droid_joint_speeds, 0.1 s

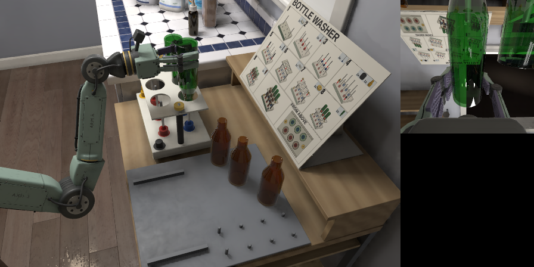R joints 2 46 -27 115 -17 -73 -156, 885 157 1112, 100 1 1, -1 100 0, 56. Torso joints 620. Base. Camera 689 -602 1582, 21 68 -70, 96 -28 1

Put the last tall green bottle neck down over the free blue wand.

[0.08, -0.32, -0.11, 0.07, -0.14, 0.23, 0.08, 0.61, 0.000, 0.000, 0.000, 0.00]
